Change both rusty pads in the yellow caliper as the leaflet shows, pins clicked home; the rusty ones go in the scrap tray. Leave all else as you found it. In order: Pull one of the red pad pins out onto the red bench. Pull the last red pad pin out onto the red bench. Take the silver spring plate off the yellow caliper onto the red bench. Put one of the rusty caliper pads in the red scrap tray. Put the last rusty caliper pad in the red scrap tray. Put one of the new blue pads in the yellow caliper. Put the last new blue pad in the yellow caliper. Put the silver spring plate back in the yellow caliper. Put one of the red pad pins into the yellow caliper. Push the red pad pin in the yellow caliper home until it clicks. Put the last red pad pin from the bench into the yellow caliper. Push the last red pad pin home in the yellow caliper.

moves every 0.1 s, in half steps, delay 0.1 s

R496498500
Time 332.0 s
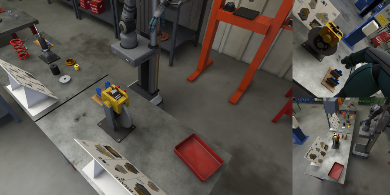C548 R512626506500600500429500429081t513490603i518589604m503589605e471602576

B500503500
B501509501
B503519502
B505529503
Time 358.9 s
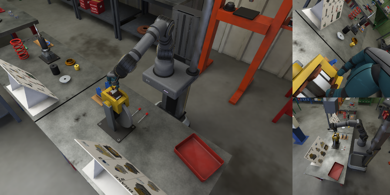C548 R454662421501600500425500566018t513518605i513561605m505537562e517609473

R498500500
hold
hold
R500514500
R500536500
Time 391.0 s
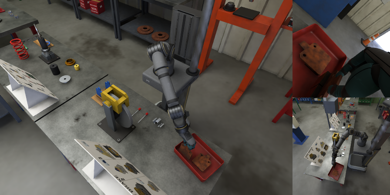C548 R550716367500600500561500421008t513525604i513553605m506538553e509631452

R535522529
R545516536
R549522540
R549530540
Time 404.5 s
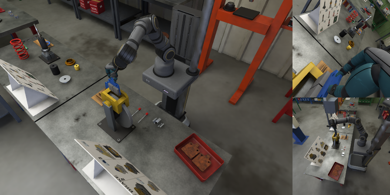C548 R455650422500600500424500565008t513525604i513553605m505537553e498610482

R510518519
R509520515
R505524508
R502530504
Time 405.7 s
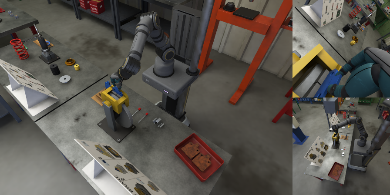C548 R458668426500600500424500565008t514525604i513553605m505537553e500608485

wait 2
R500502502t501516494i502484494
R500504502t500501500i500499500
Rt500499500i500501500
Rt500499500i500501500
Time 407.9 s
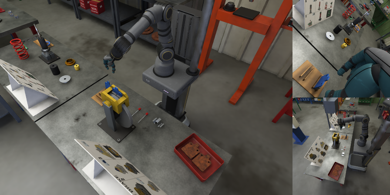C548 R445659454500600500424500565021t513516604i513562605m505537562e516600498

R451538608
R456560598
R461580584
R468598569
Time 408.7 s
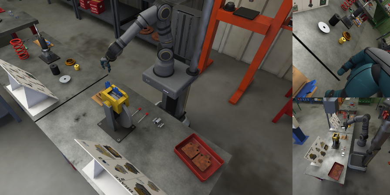C548 R432688484500600500424500565021t513516604i513562605m505537562e514600501

R486606527
R491588517
R497560506
R500530502
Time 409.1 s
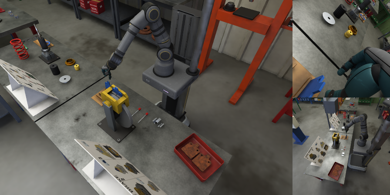C548 R430706489500600500424500565021t513516604i513562605m505537562e501604503

hold
R498500500
hold
hold
R498514498
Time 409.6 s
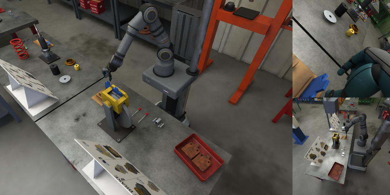C548 R430709489500600500424500565021t513516604i513562605m505537562e498605503

R496528496
R496538496
R496536496
R500532498
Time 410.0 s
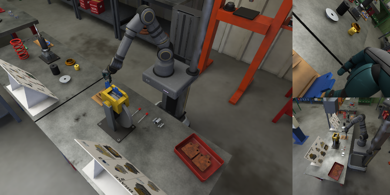C548 R430714488500600500424500565021t513516604i513562605m505537562e494607503

R500528500
R500518500
hold
hold
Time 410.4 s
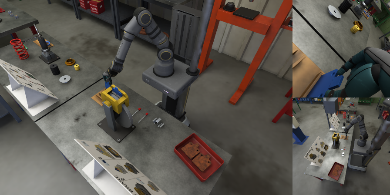C548 R430718488500600500424500565021t513516604i513562605m505537562e490610502

hold
Rt500505500i500495500
hold
Ri500495500
Rt500504500i500495500
Ri500495500
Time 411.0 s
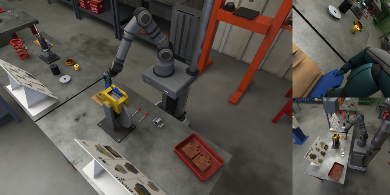C548 R430718488500600500424500565015t513520604i513558605m505537562e490610502

Rt500504500i500495500
Rt500505499i501494498
Rt501517495i503482494m500500498
Rt503528488i505473486m500500497
Rt503531486i505470484
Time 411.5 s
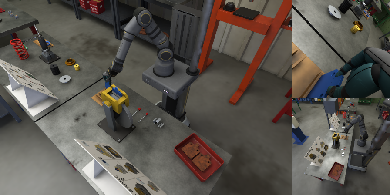C548 R430718488500600500424500565009t513524604i514553605m505537561e490610502

Rt503531486i505470484m500500497
hold
Rm500500497
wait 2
R500472498m500500498
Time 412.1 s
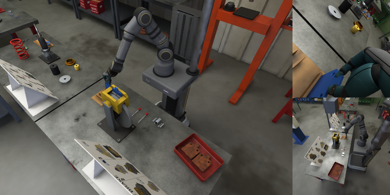C548 R430718488500600500424500565008t513524604i514553605m505537556e490610502

R500442496
R499410492
R503392486t504531485m500500498
R506380477
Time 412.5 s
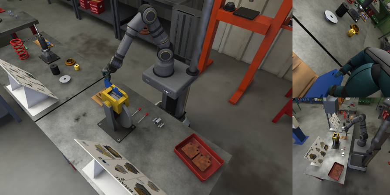C548 R430707487500600500424500565008t513524604i514553605m506537555e496606502

R508376471
R509376467
R509376467
R509376467
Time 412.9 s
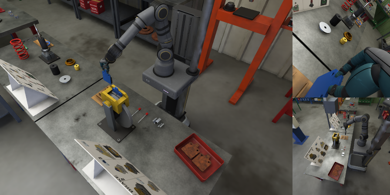C548 R431685482500600500424500565008t513525604i514553605m506537553e511601502

R509376467
R511378461
R514382453
R519392438
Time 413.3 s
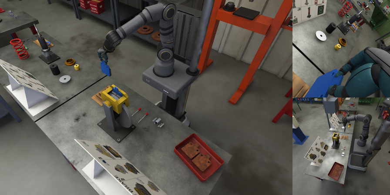C548 R433663476500600500424500565008t513525604i514553605m506537553e520600501

R524404424
R529424409
R532442397
R535466387e434514481
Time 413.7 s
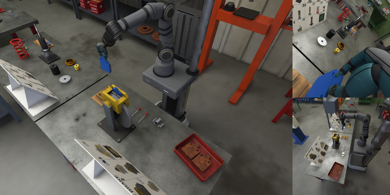C548 R438646461500600500424500565008t513525604i514553605m506537553e519600500

R536482381
R536496381
R538502380
R538506380t505531486i505470485m500501499
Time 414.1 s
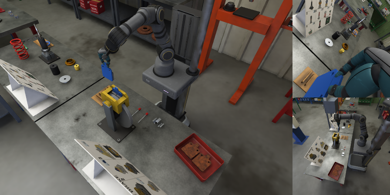C548 R445643439500600501424500565008t513525604i514553605m506537553e506603494

R537510387
R527526415
R516538449
R506530477498500500500
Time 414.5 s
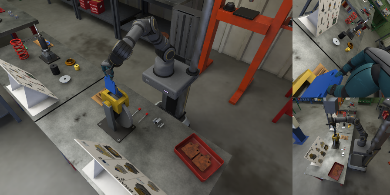C548 R452647421500600501424499566008t514525604i513553605m506538552e497612480

hold
hold
hold
hold
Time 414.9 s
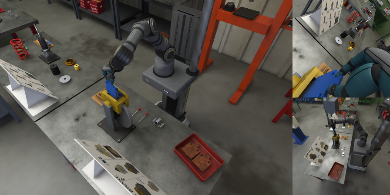C548 R452650419500600500424500566008t514525604i513553605m506538552e496613478

R500498502
R496504498500498500500
R492512495502496502500
R487518491502496502500
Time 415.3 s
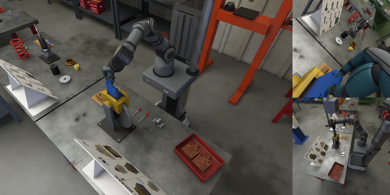C548 R452650418500600500424500565008t514525604i513553605m506538552e496613478

R489520491
R491522493
R496528496
R498534498e490504505
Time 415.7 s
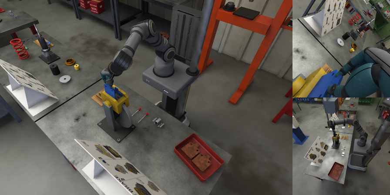C548 R450654417499600501423499564008t514525604i513553605m506538552e495614477

R498540500e488504505
R496542498e488506503
R496542496e490508499
R496538496
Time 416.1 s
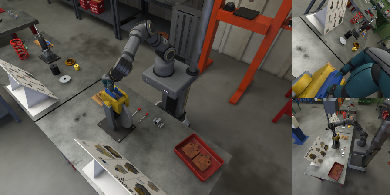C548 R450661416499600501423499564008t514525604i513553605m506538552e493615477

R496532496
R498522498
R498512498
hold
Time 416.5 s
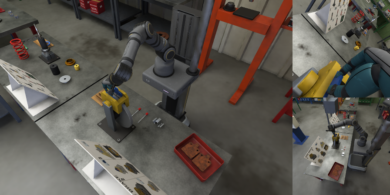C548 R449668416499600501423499564008t513525604i513553605m506538552e492617476

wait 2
R498502500t502517494i503484494
Rt500501500i500499500
Rt500499500i500501500
Rt500499500i499501500
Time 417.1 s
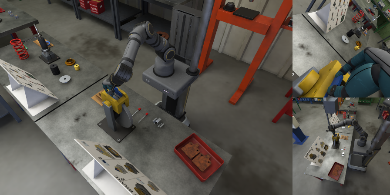C548 R449669416499600501423499564011t513523604i513554606m506538552e492617476

Rt500499500i500502500
R498500500t500498500i500502500
Rt500493500i500508500m500499504
Ri500506500m500498506
Rt500496500m500498506
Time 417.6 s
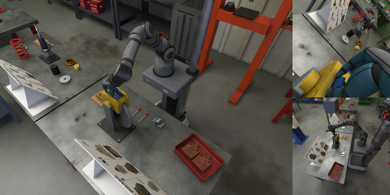C548 R449669416499600501423499564016t513520604i513558606m506538553e492617476

Rt500499500m500500505
R502484502t500502500i500499500m500501504
R508458501m500501503
R532444503
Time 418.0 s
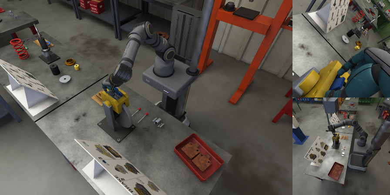C548 R449668416499600501423499564021t513516604i513562606m506536560e492617476

R571452506
R603470510m500500501
R619486512
R625496512
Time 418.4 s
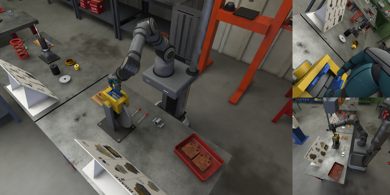C548 R460660416499600501423499564019t513518604i513561606m506537562e498612479

R625504512e537478515
R625516512e531484509
R619532512500502498500e526490504
R611554511e522496494
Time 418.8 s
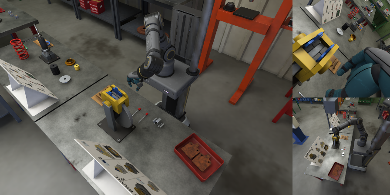C548 R483660419498600501423498564019t513518604i513561606m506537562e505607482

R597576508e511506483
R577596508e498514472
R559610505e489520463
R543618504500502498500e484528455
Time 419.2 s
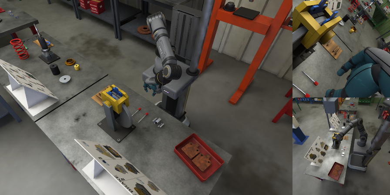C548 R502673420499600500423499564019t513518604i513561606m506537562e508607479

R534620503e482534449
R530622503e481542445
R528622504e485548443
R526624504e489554441
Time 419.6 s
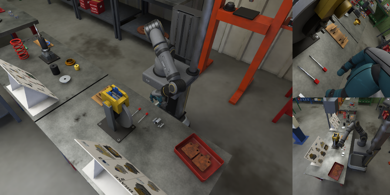C548 R510695421499600501424499565019t513518604i513561606m506537562e505614470

R526620504e493556442
R520608502e506548449
R512588503e521534460
R504560502e524518476
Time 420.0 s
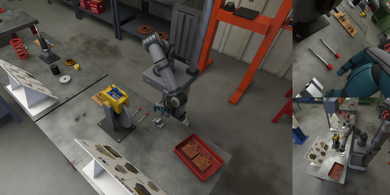C548 R515718421499600501424499565019t513518604i513561606m506537562e504624459

hold
R498508500
hold
hold
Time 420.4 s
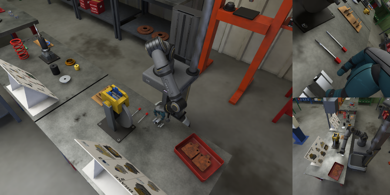C548 R515726422499600500424499565019t513518604i513561606m506537562e507627456

R498514500498506498500e511502493
R496528498498512498500e521506486
R496538498498514498500e525512482
R498538498e523516482
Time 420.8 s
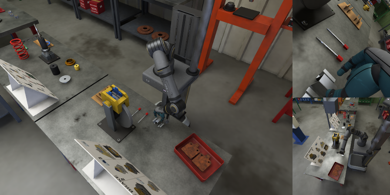C548 R515728421500600500426500568019t513518604i513561606m506537562e509627455

R498534500500504500500e519516484
R498530502e515514487
R498518500
hold
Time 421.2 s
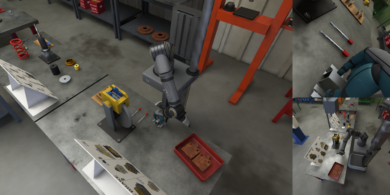C548 R515736421500600500429500571019t513518604i513561606m506537562e512630451

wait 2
Rt500505500i500494500
hold
Rt500505500i500494500
Rt500504500i500493500
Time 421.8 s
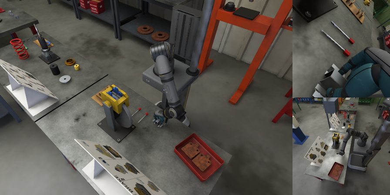C548 R515736421500600500429500570014t513521605i513557606m506537562e513630451

Rt500504500i501494500
Rt500504500i501493500
Rt500501500i500497499
Rt501510497i502488496m500500499
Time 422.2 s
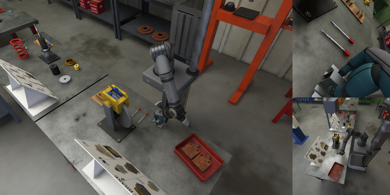C548 R515736421500600500429500570007t513524605i513552606m506537562e513630451

Rt502520492i504479490m500500497
Rt503527488i505474487
Rm500500497
Rm500500497
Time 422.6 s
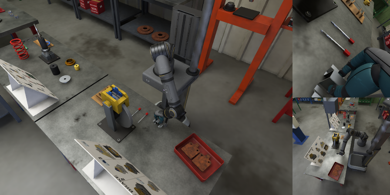C548 R515736421500600500429500570005t513526604i513549605m506537560e513630451

hold
Rm500500497
hold
hold
R496470500i505474487m500500498e513476515
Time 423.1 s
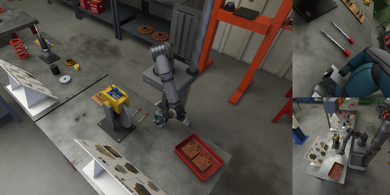C548 R515736421500600500429500570005t513526604i513549605m506537556e513630451

R494438500e516454529
R488404501e512436547
R482386501m500501498e501434558
R476376502500500500500
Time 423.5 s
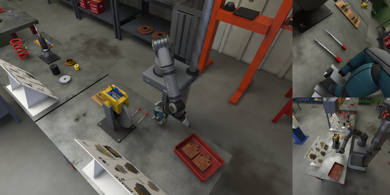C548 R514724421500600499429501570005t513526604i514550605m506537554e515624455

R474374502500498500500
R472374500
R472372500
R472372500502498500500
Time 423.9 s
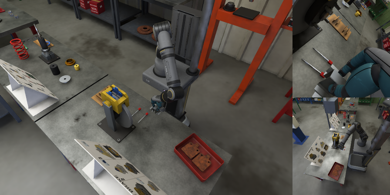C548 R509701421500600499428501570005t513526604i514550605m506538553e515612468

R472374502
R468376501
R460378501500498500500
R444386501
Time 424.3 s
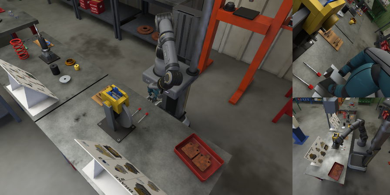C548 R504677421500600499428501569005t513526604i514550605m506538553e518606478

R426398502500496500500
R406418502
R390438501
R380462500502498502500
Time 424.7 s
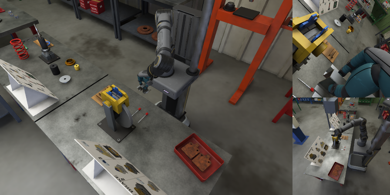C548 R490659421501600499426502568005t513526604i514550605m506538553e518604484

R374482500
R372498501500496502500
R376508500
R394510501e456518484
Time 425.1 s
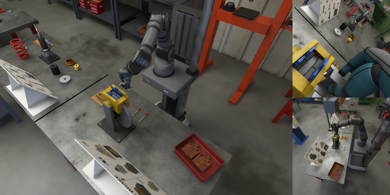C548 R467656421501600500425501567005t513526604i514550605m506538553e512605481

R418510501
R450506500
hold
hold
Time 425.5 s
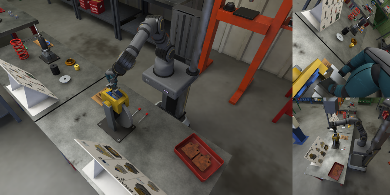C548 R454658421500600500425501566005t513526604i514550605m506538553e505609479

hold
R502510498502498504500
R502522496505498508500
R502538496505500508500
R500544498
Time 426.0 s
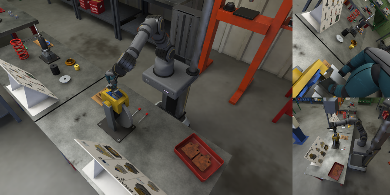C548 R454660421498600501425498566005t513526604i514550605m506538553e505609478

R500548500
R500544502
R498538502
R498532502
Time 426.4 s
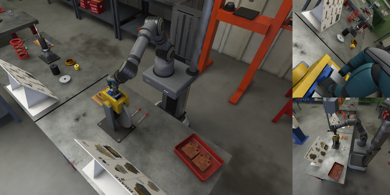C548 R454668421496600502425496566005t513526604i514550605m506538553e505610477

R498520500
hold
hold
hold
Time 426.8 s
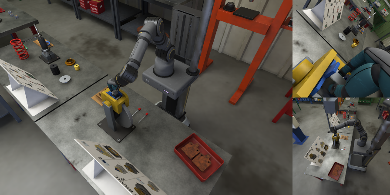C548 R454672420496600502425496566005t513526604i514550605m506538553e504610476

hold
hold
R498498502
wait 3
R498500500t502519493i503480491
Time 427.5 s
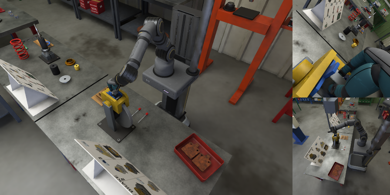C548 R454672421496600502425496566005t513526604i514550605m506538553e504610476

R498502500t501507498i501493498
Rt500499500i499500500
Rt500499500i498501500
Rt500499500i499502500
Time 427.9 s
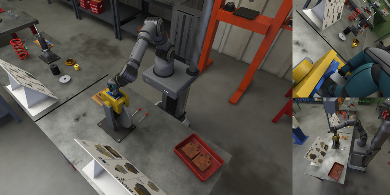C548 R454672421496600502425496566007t513525604i514551606m506538553e504610476

Rt500498500
Rt500495500i500507499m500500501
Rt500492500i500509499m500501503
Rt500495500m500499504
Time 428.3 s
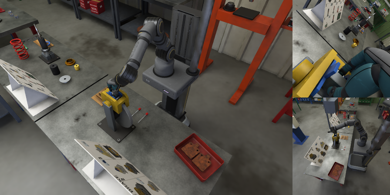C548 R454673421496600502425496566013t513521604i513555605m506538553e504610476

Rt500498500i500503500m500500505
R500482502m499500505
R500458502m499500504
R502436506m500499503
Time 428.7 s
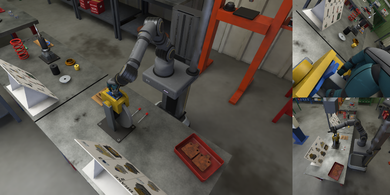C548 R454671421496600502425496566019t513518604i513561605m505538559e504610476

R507426511m500500501
R518438523m500500501
R527462532m500500501
R525484530
